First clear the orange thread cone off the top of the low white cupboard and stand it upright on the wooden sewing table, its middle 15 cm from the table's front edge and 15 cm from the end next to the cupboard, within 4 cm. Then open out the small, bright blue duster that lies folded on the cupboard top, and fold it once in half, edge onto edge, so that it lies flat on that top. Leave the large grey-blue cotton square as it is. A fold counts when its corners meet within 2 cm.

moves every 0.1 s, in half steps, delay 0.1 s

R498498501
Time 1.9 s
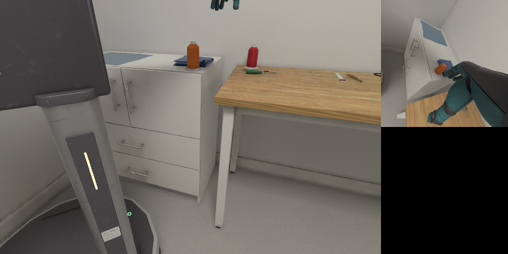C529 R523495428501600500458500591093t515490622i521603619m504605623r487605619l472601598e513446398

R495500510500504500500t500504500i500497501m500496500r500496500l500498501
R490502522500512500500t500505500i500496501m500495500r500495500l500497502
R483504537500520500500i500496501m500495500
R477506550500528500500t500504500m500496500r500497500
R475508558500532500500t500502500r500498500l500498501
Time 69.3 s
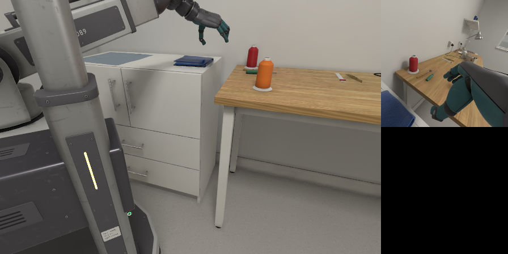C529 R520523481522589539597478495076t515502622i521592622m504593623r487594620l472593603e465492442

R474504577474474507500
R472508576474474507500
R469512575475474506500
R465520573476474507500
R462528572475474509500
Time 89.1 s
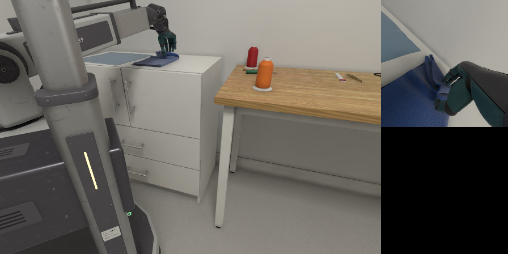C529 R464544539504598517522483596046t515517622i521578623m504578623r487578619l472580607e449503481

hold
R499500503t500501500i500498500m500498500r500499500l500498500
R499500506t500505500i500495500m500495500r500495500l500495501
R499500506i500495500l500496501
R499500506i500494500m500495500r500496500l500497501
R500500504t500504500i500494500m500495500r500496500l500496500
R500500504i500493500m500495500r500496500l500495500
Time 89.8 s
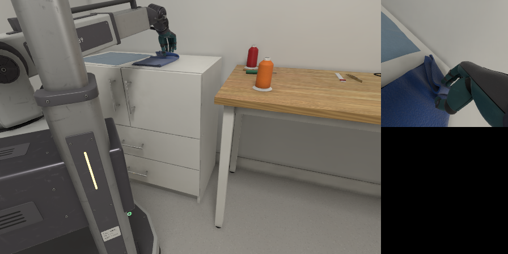C529 R465544540504598517523483596035t515522622i521571623m504573623r488573619l472575608e449503482

R499500506t500504500i500493500m500495500r500496500l500495500
R499500506t500504500i500493499m500495500r500496500l500493500
R499500506t499504500i500493499m500495500r500496500l500493500
R500498504t499504500m500495500r500496500l500494500
R500498504t500505500m500495500r500496500l500496500
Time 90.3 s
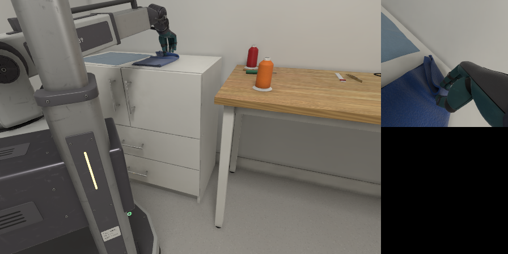C529 R465544541504598517522483596021t515527622i521561622m504565623r488567619l472565608e449503483

R499500506t500505500i500498500m500495500r500496500l500496500
R499500506t500505500i500496499m500495500r500496500l500496500
R499500506t500505500i500496499m500495500r500496500l500496500
R500500504t500505500i500496499m500495500r500496500l500496500
R499500506t500505500m500495500r500496500l500496500
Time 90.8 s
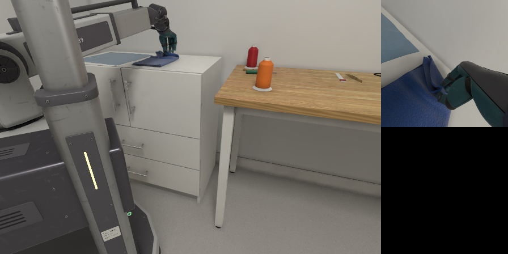C529 R465544542504598517522483596008t515534622i521556621m504557623r488561619l472559608e449503484

R499500506t500506500i500497500m500495500r500496500l500495499
R499498506t500506500i500496499m500494500r500496500l500495499
R503488505t500507499m500494500r500496500l500495499
R504476507t500504499i500496499m500494499r500496500l500499500
R504474507i500495498r500496500l500499500
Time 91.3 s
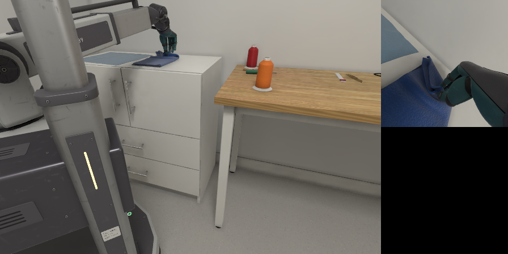C529 R466543543504598517522483596002t515536624i521555621m504552624r488555619l472553607e450502485

R503478505r500496500l500498500
R501486502i500496499r500496500
Ri500499500r500496500
R498500501i499505501
Ri499502500
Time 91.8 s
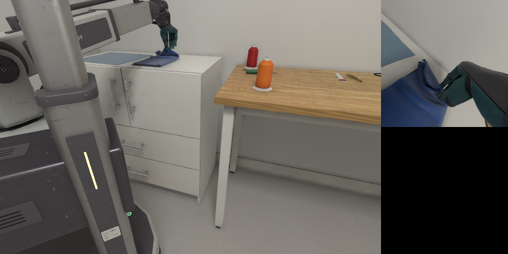C529 R466538544504598517522483596002t515535624i522553621m504551624r487549619l472550606e451498486

Ri500498499
Ri500497499
Ri500504501
R499500503
R512496516498504501500
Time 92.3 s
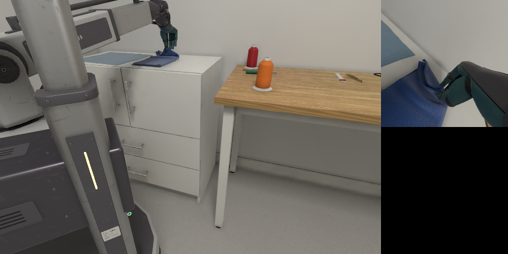C529 R467538544504598517522483596004t515536624i521558622m504551624r488548619l472550606e451498486

R529490532494508501500
R543478544492512502500
R550472551490514504500
R552490555489516502500
R552516555489516502500
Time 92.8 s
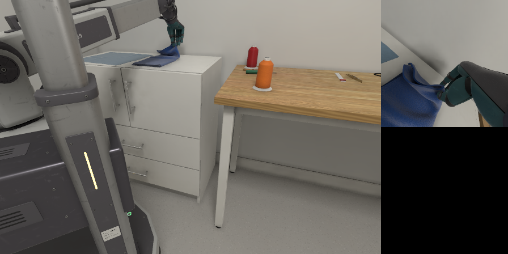C529 R476534554502599510532490594004t515536624i521560622m504551624r488548619l472550606e458493497

R545538547494512501500t501517494i500499500m501494497r500503500l500502501
R537546538496506500500t503529486i499492498m501490495
R523544526497504499500t506539478i499485495m501486493
R511532514t505536478i499485495r500499500
R503518505l500499500
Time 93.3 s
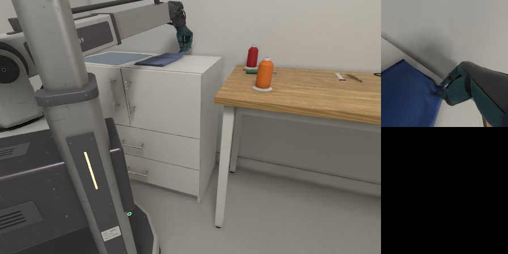C529 R486544564502600504539495592000t516541622i521558622m504552625r488550619l472552607e467498512

Ri500485495m500484492
R498500501t504535478
Rt504536478i499484494r500499500l500499500
Rl500499500
hold
Ri499483494l500499500
R498498501t504532481i499485495m500486492r500501501l500501500
R498496501t501515491i500496498m499501498r499510502l498508502
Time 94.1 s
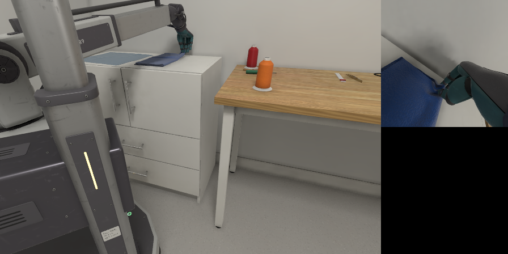C529 R487546564502600505539495592000t516542622i521559622m505552625r488548619l472550606e467500513

Rt499491499i500509501m498513499r499519501l498518502
R498496501t498480500i500514501m498517499r499523499l499519501
R498496501t498477501i500514501m499516499r501516498l501516500
R498494501t499484501i500508500m500511498
R498484501t499495500i500502500m500505499r501503500l501505499
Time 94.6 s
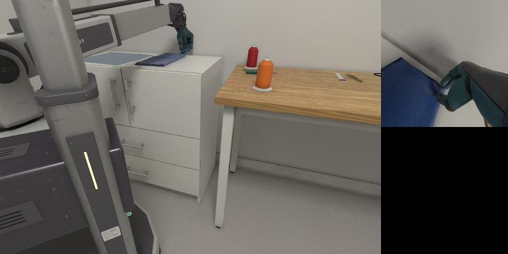C529 R487545564502600505539495592033t515524622i521573623m504571624r487572619l471572608e467500513

R497464499m500501499
R489446490500502500500t500501500i500499500
R473438475500506500500
R454444456500512500500
R433464438497516499500
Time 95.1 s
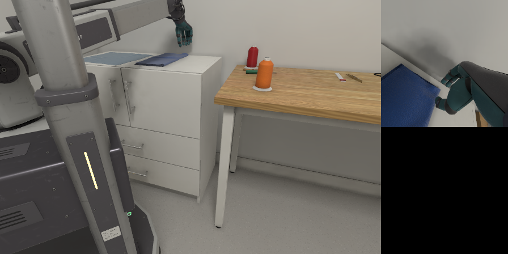C529 R483533560502600505542495590036t515522622i521573623m504573623r488574620l472575608e461489507

R424480427497518499500
R422488423498520501500
R420494423498520501500
R420500423496520500500
R421506422496520500500
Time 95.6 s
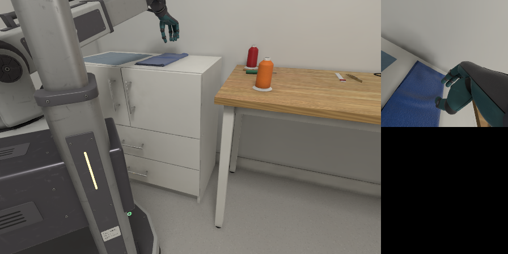C529 R466529542503600505556495583036t515522622i521573623m504573623r488574620l472575608e443486493

R424512422498522501500
R422518423500522500500
R422522423499520498500
R425526424497520499500
R430526428498520501500
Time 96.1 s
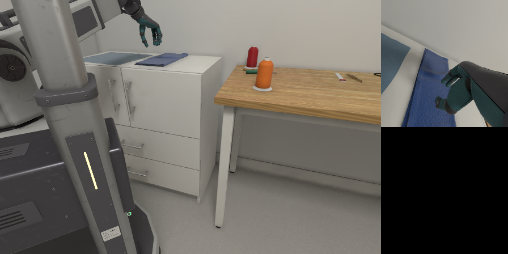C529 R444532519504600504572494569036t515522622i521573623m504573623r488574620l472575608e416492470

R439522439498518501500
R454518456497512499500
R473512475497508499500
R489506490
hold
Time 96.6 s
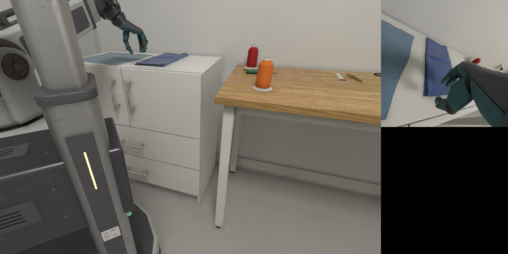C529 R432537506505600503580494560036t515522622i521573623m504573623r488574620l472575608e405495461

hold
R498502504500508500500
R499504506500518500500
R501506509500526500500
R502506511500532500500
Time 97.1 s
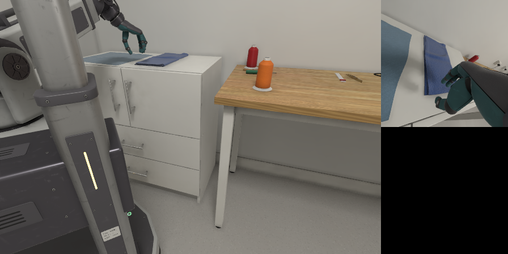C529 R432537507504600503585495552036t515522622i521573623m504573623r488574620l472575608e404496465

R504506510498536501500
R502506511498538501500
R502508511498538501500
R502508511499538498500
R503508512499538498500
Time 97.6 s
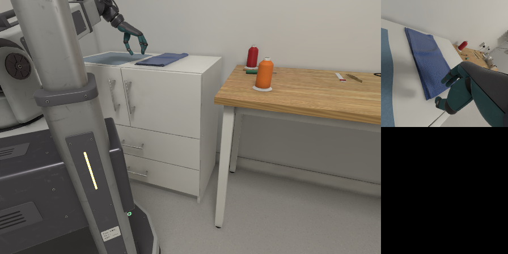C529 R433539509504600501598496521036t515522622i521573623m504573623r488574620l472575608e401497476

R503506512498538501500
R502506511498536501500
R502506511500532500500
R502504508500526500500
R501504506498518501500
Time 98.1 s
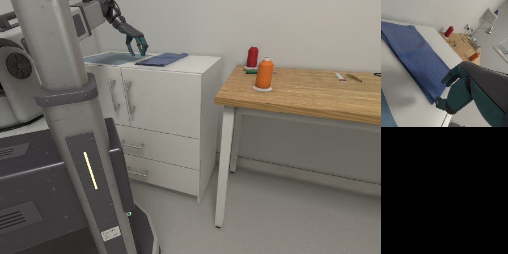C529 R434541511504600500599496488036t515522622i521573623m504573623r488574620l472575608e401497487

hold
hold
R500500500500500500500
hold
R498502501
R500514504
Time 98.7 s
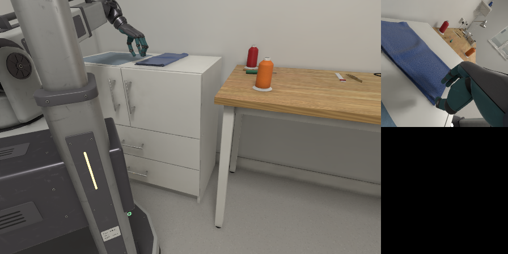C529 R434541512503600499598497483036t515522622i521573623m504573623r488574620l472575608e402498489

R501526506
R503528505
R502524503
R499522503
R499518503
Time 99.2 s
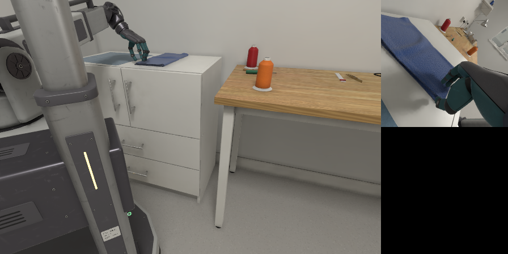C529 R434548513503600499598497483036t515522622i521573623m504573623r488574620l472575608e402503490

hold
hold
hold
R503502501499500498500t500504500i500497500m500497500r500496500l500497500
R506502499t500505500i500495500m500496500r500494500l500495500
R509500499501500502500t500505500m500496500l500495500
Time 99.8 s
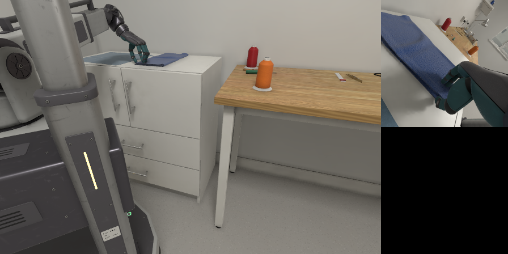C529 R435549513504600499598496483033t515524622i521571623m504571622r488572620l472573608e403504490

R507498500501500506500t500504500i500495500m500496500r500494500l500494500
R507498500502500511500t500504500i500495500m500496500r500494500l500494500
R506498499503500512500t500504500i500495500m500496500r500494500l500494500
R509498499502500515500t500504500i500495499m500496500r500494500l500495500
R507498500503500517500t500504500i500495499m500496500r500494500l500495500
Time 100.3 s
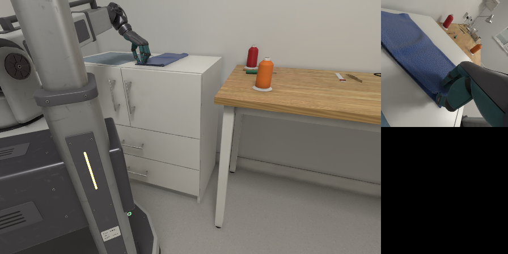C529 R437549512496600501598504483019t515530622i521564623m504565622r488562620l472564608e408502489

R507498500502500515500t500504500i500496499m500496500r500494500l500496500
R506500499502500511500t500505500i500499500m500496500r500494500l500495500
R504500500t500505500m500496500r500494500l500495500
R504500500t500505500m500496500r500494500l500495499
R504502500t500505500i500499500m500496500r500494500l500495499
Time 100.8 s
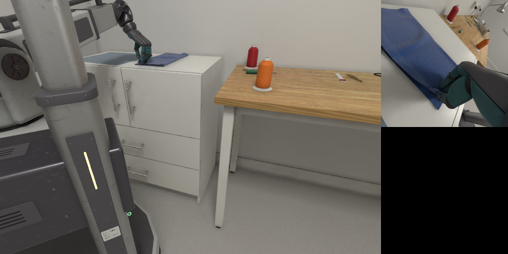C529 R438549512486599503598514483009t515536622i521560622m504559622r488554620l472558608e413500488

R503500501t500505500m500496501l500495499
R503490501499500494500t499505499i500497499m500496500l501500500
R503478498497500488500t499506500i500496499m500495500l501500500
R505472497497500483500m500494500l500497499
R503470498496500482500t500505500i500502501m500494500l499497499
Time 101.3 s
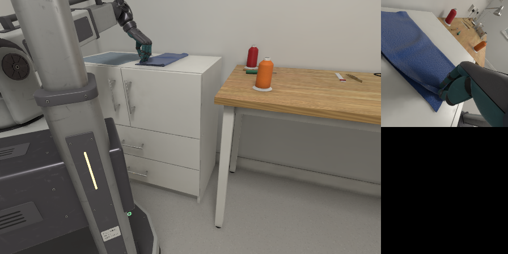C529 R440546511492600501598508483000t515542623i521556621m504554624r488548620l473553607e411498488

R502472499497500483500t500506499m500494499
R503478501499500487500i500499500
R503490501498500492500i500496499
R500498500
Ri500496499
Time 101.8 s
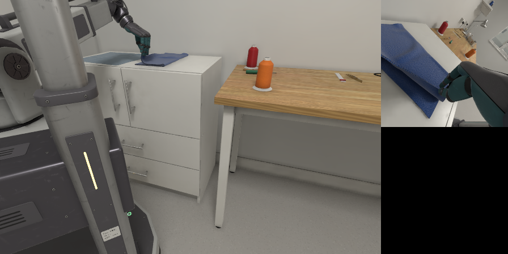C529 R441540511504600499598496483000t515545623i521557622m503550624r488548620l472550606e408497488

Ri500496499
Ri500496499
R503498501i500496499
R516484495500504500500i500496499
R530470488500506500500i500496499
R547458481501508502500i500495499
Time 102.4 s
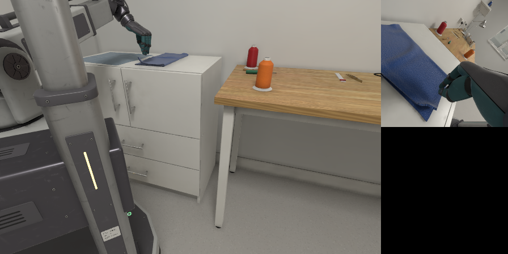C529 R445537509503600499598496480000t515544623i521555621m503550624r488548620l472550606e411494488

R558450476501510502500
R565450472500512500500
R569456471500514500500t500500499i499499500m501502499r500503500l500503501
R573468469500514500500
R574480468500514500500
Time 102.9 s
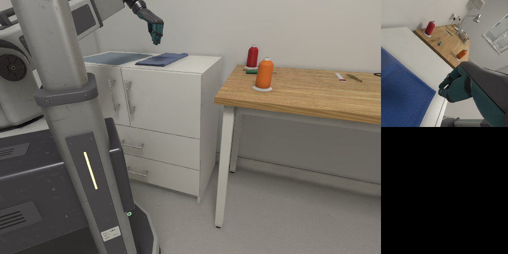C529 R463525502502600500595498470000t515543623i521554621m504551623r488550620l472553607e427483484

R576498467500514500500t502517492i499491497m500496498
R577514469500514500500t502516492
R573530469500512500500t501507497i500496499m500498499
R568542473500512500500t501503499i500498500m501500500
R560554475500510500500t501503499
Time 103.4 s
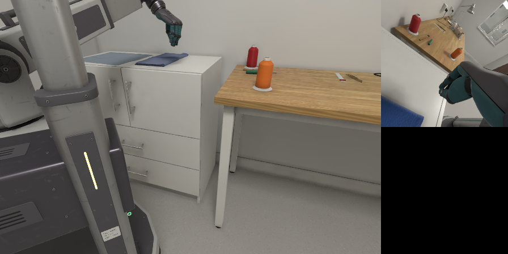C529 R483530493500600500591500458000t515544622i521553621m504551623r488551620l472553607e445487480

R555560478500506500500t500503498i500498499
R544556480500504500500m500499499
R534548486t500504498
R524538490
R515528493
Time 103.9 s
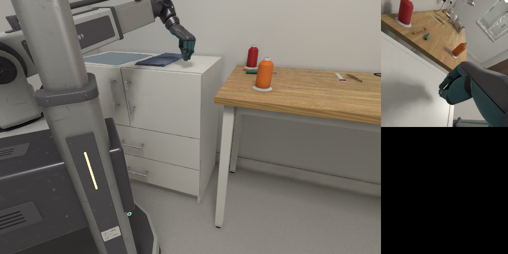C529 R494543489499600500589500455000t515544622i521554621m504551622r488551620l472553607e455497477

R508516498
hold
R498498501500502500500
hold
hold
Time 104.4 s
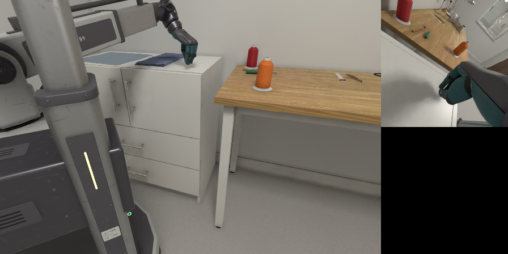C529 R496546488500600500589500454000t515544622i521554621m504551622r488551620l472553607e457500476

R479486508499496498500r500501500
R459472518499494498500t500498500i501503501m499505501r500506500l500505501
R435464528500490500500t500486500i501513502m500511501r500514500l499513501
R416464535500488500500t500479500i500516502m500520501r500520500l499517501
R405474540499486498500t500481500i500516501m500514500l500515500
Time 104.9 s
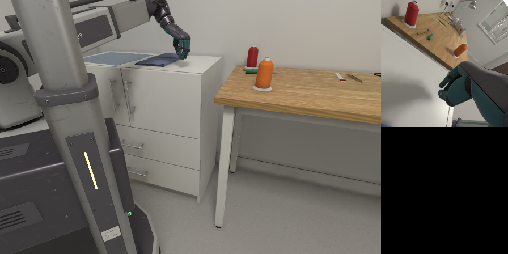C529 R486540492500600500591500459008t515537622i522561622m504558623r487560620l471562608e449497478

R400490543499486498500m500511499l501509499
R398500544500486500500t500496500i499504500r500504499l501506499
R398506544500486500500
R398508544499486498500r500501500
R398508544499486498500l501500500
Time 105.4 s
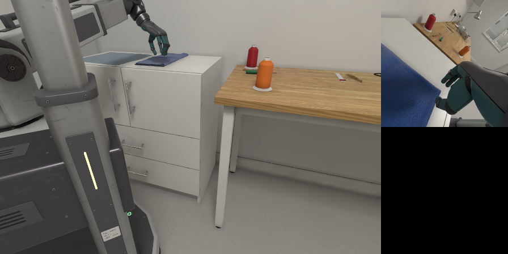C529 R459539503502600499596498472036t515522622i521573623m504572623r487574619l472575607e426495484

R401508542499488498500l501498500
R411510538500488500500
R432508530500490500500l500499500
R454504521500494500500l500499500
R476502510
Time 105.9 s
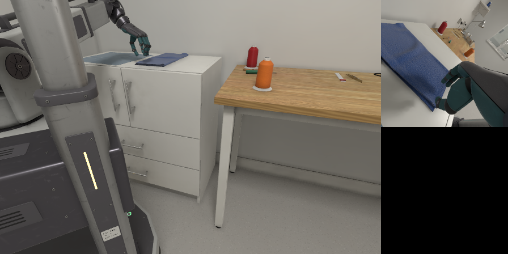C529 R436541512505600499598495482036t515522622i521573623m504573622r487574620l473574607e403497490

hold
hold
hold
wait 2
R501500502
hold
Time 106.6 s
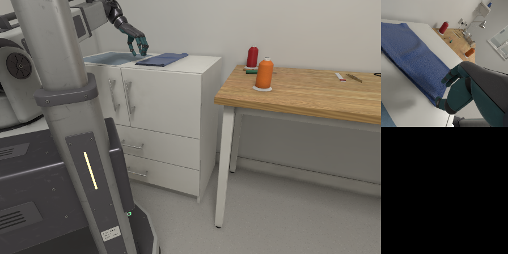C529 R435541513504600499598496482036t515522622i521573623m504573622r487574620l473573607e402497490

hold
hold
R502514499
R505530497
R505534497
R503530498
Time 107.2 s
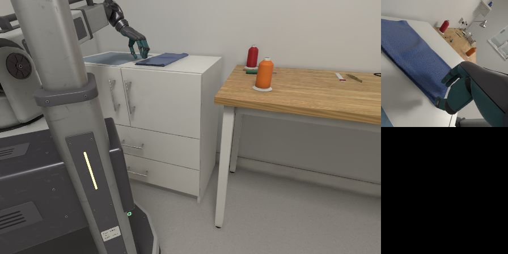C529 R436545512504600499598496482036t515522622i521573623m504573622r487574620l473573607e403500490

R500524500
R499518503
R498510501
R500504500
hold
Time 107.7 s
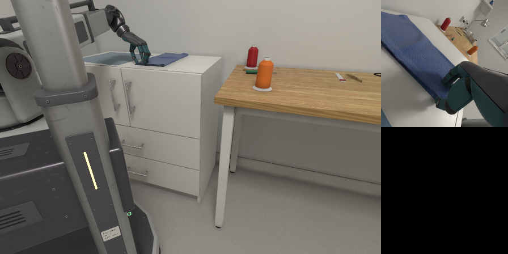C529 R436550512504600499598496482036t515522622i521573623m504573622r487574620l473573607e403505489

Ri501500500
Rt500502500r500498500l499495500
R503500501t500505500i500497500m500496500r500494500l499492500
R507500500l499492500
R507500500t500504500r500494500l500494500
R506500501499498503500t500504500i500497500m500496500r500494500
R506500499501498506500t500504500r500494500l500497500
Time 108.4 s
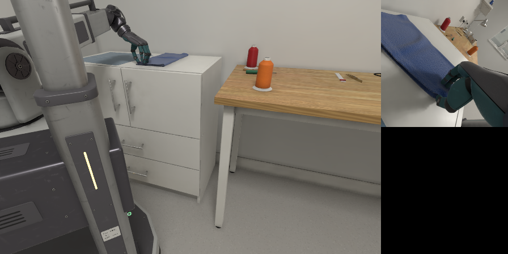C529 R437550512504600499598496482028t515527622i521570623m504569622r487568620l472564607e404505489

R506500499501500506500t500504500i500498500m500497500r500494500l500497500
R507500500502500508500t500504500i500498500m500496500r500494500
R507500500502500511500t500505500i500498501m500497501r500494500l500498500
R507498500501500509500t500505500m500497501r500494500l500498500
R507500500501500506500t500505500i500497500m500496500r500494500
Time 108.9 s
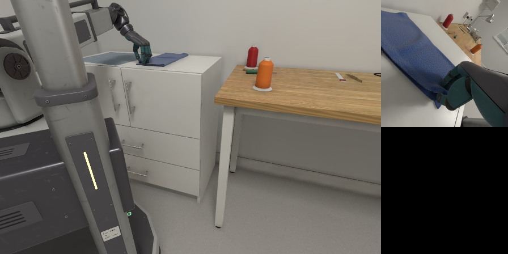C529 R439550511496600501598504483016t515533622i521565623m504563623r487557620l472560607e409502488

R507500500500500504500t500504500i500494499m500495500r500494500l500498500
R504500500500500504500t500504500m500495500r500494500l500498500
R503500501500500504500t500505500m500496500r500495500l500498500
R503500501t500505500i500498500m500495500l500498500
R503490501501500497500t500506499i500497499m500495500l500498500
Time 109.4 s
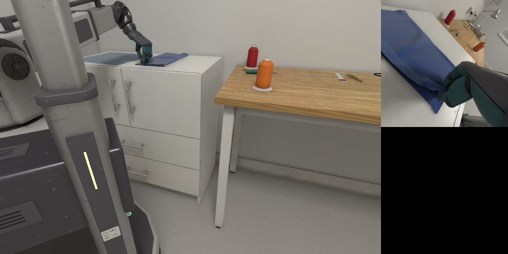C529 R440549511492600501598508483005t515538623i521560622m504557623r487549620l472557607e412501488

R503478498499500491500t500507499i500497499m500494500l500497500
R505472497497500488500t500506499m500493499l500496499
R505470497496500486500t500503499i500501501m500492499l500495499
R503472498497500488500m500496498l500496499
R503480498499500491500
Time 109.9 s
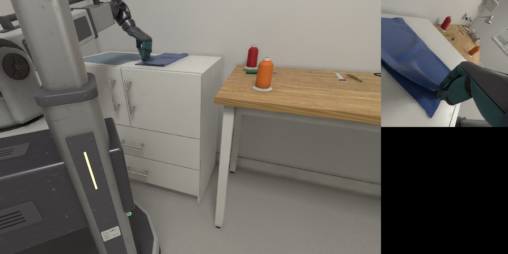C529 R442544510500600500599500483004t515538624i521559622m504554625r487548620l472553607e410499488

R503490501i500498499
R501496502499500498500i500496499
R498500501i500499500
Ri500501501
Ri501500500
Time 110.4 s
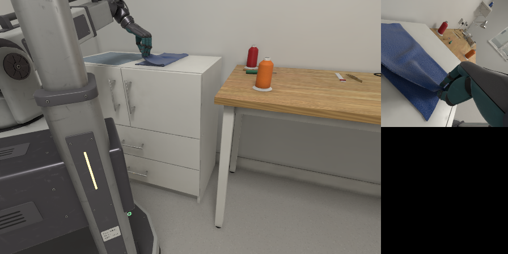C529 R443541510504600499598496483004t515538623i521559622m503554624r487548620l473550606e409497488

Ri500497500
R508492498500502500500i500496499
R523476491500506500500i500499500
R538460486500508500500i500497500
R551450480500510500500
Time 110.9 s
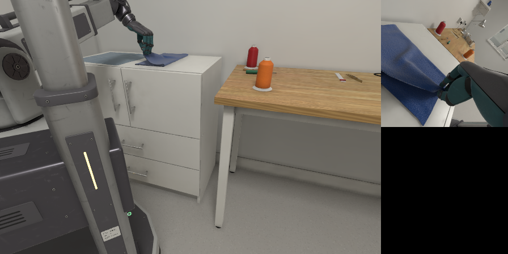C529 R446538509504600499598496480004t515538623i521559622m503554624r487548620l473550606e411495487

R560448475501512502500i500495499
R564452475501512502500i500495499
R569460471500514500500i500495499
R575472470500516500500i499495499
R577490469500516500500i499495499
